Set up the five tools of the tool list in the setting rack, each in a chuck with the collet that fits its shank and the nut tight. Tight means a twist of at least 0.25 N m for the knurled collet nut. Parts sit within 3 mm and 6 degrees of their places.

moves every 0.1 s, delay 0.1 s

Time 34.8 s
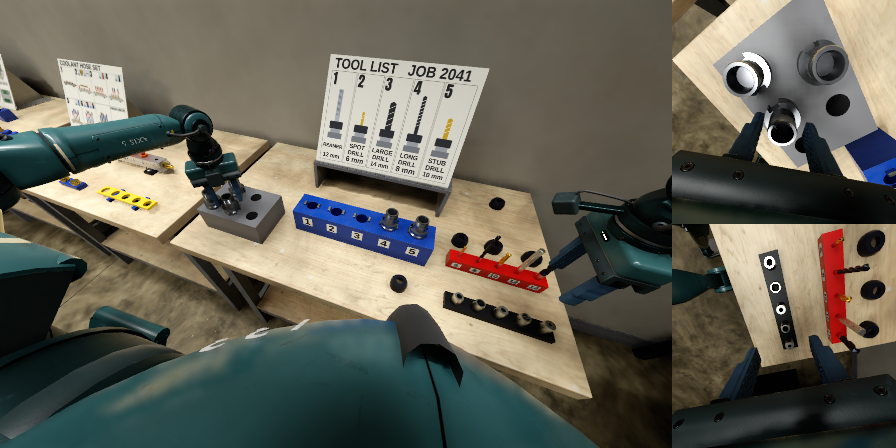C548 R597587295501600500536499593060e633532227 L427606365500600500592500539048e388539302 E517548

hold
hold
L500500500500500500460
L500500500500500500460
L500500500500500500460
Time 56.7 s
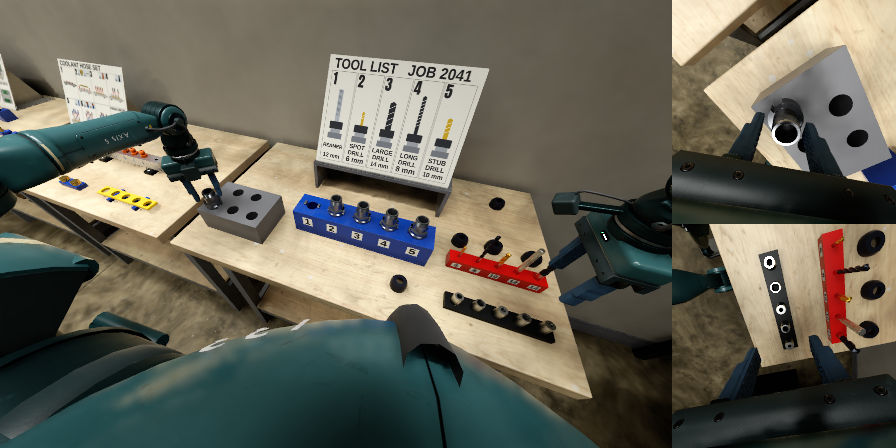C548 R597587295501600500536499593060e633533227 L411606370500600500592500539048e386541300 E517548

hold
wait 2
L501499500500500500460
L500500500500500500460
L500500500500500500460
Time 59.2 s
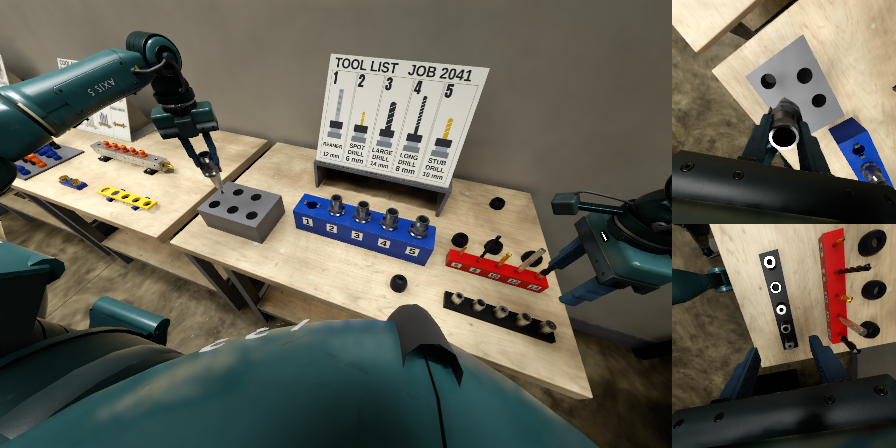C548 R597587295501600500536500593060e633533227 L427577370500600500592500539031e392533306 E517548

L547499498
L547499498
L547500498e522496518
L547500499
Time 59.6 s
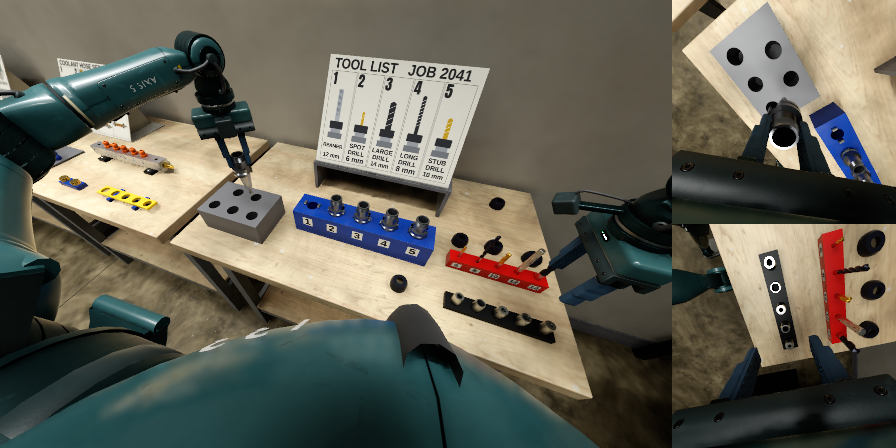C548 R598587295501600500536500593060e633533227 L447577369500600500592500539031e400533314 E517548

L546498500
L545498499
L544498499
L545500499
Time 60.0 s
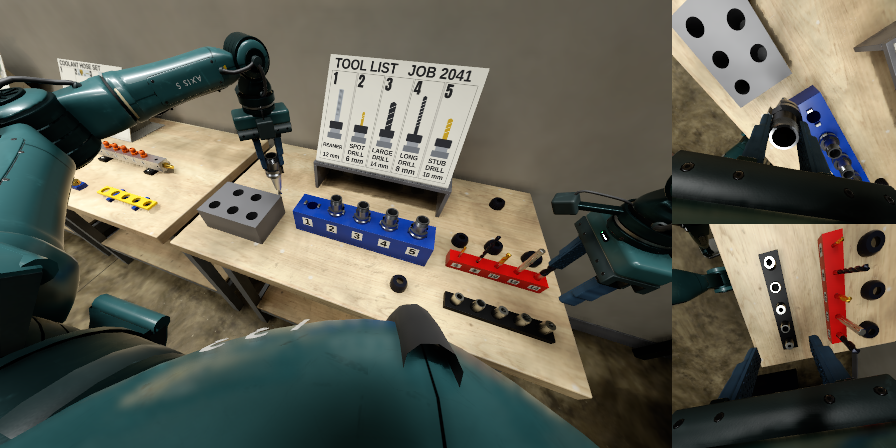C548 R597587295501600500536500593060e633533227 L467578369500600500592500539031e412533321 E517548

L543507499
L537515498
L522527498
L507535498e503512501
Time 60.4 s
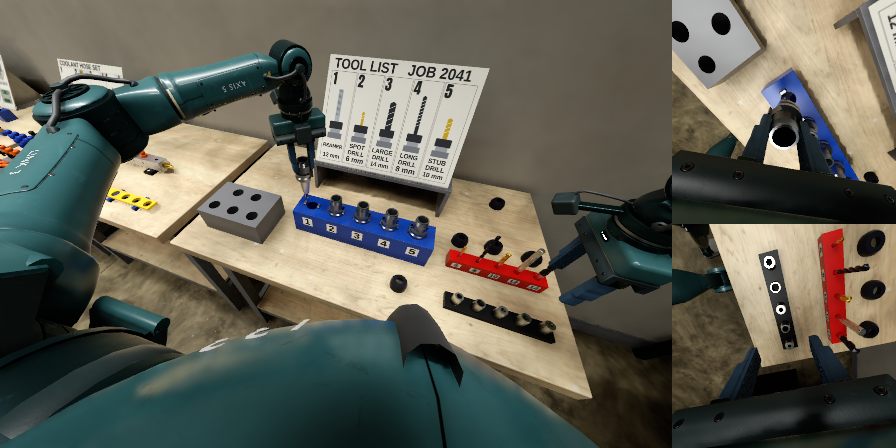C548 R597587295501600500536500593060e633533227 L484583368500600500592500539031e423535325 E517548

L499536498
L498530499
L499525499
L500518500
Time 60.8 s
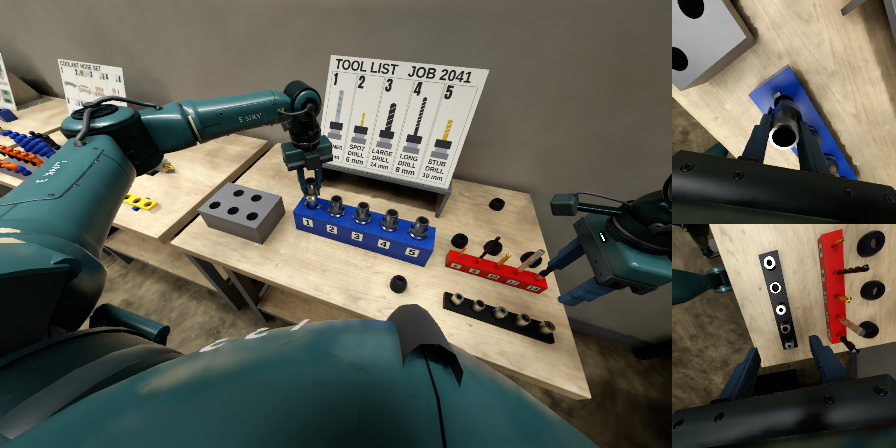C548 R594590298501600500535499594060e631535230 L480601369500600500592500540031e419544327 E517548

L500512500
L500507500
L500503500
hold
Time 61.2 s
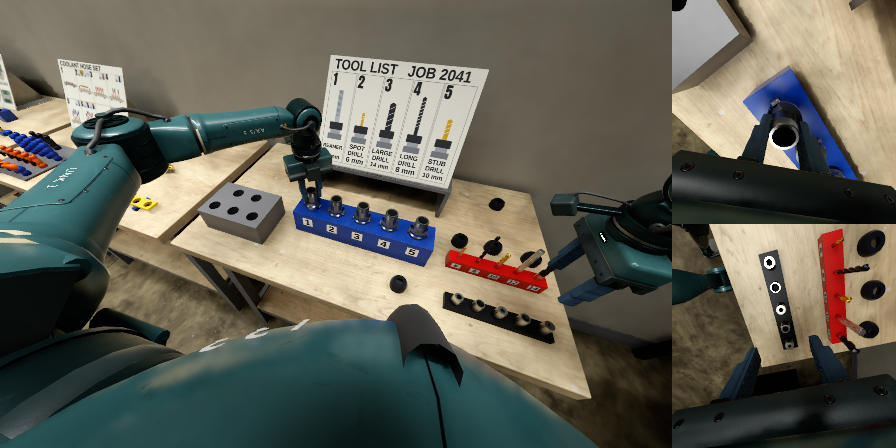C548 R594590298501600500535500594060e631535230 L480606369500600500592500540031e420546327 E517548

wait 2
L500500499
L500501500
L500502500
hold
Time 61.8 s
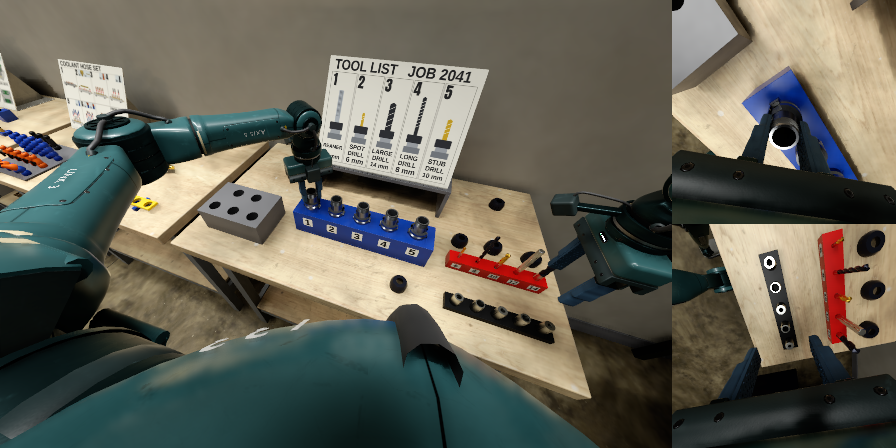C548 R594590298501600500535499594060e631535230 L480607370500600500592500540031e420546327 E517548

L500500499
L500500499
L500502499
L500503499
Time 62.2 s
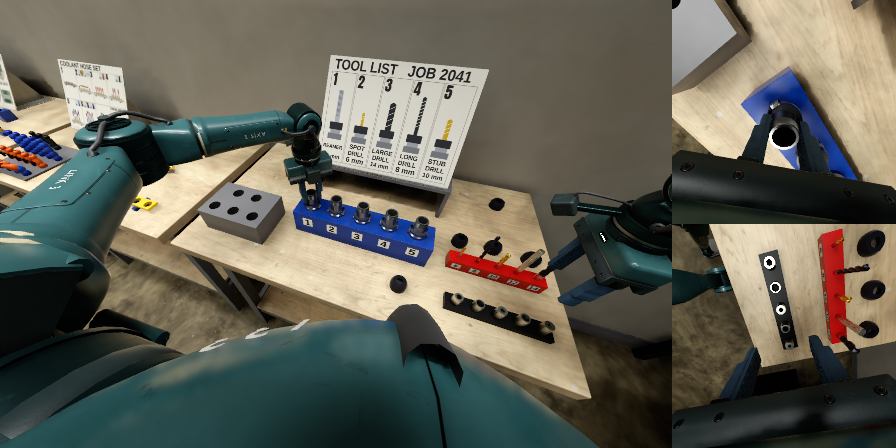C548 R594590298501600500535499594060e631535230 L480608369500600500592500540031e420546326 E517548

L500503499
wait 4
L500499500
hold
hold
hold
L500498500
hold
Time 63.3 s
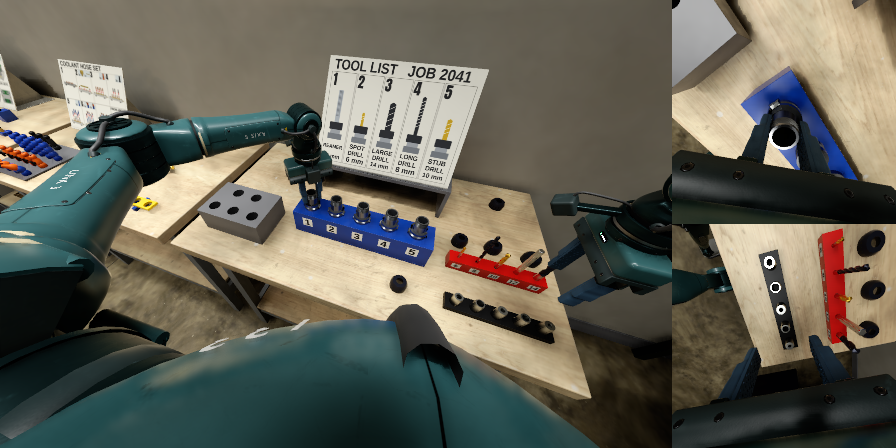C548 R594590298501600500535500594060e631535230 L480608370500600500592500540031e420546327 E517548

hold
hold
L500500500500500500519
hold
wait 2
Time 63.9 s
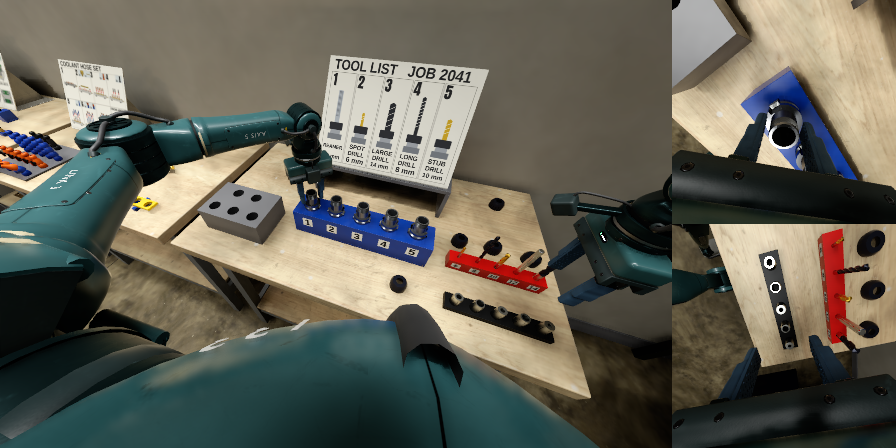C548 R594590298501600500535499594060e631535230 L480608370500600500592500540050e420546327 E517548

hold
hold
L500498500
L500495499
L501487499
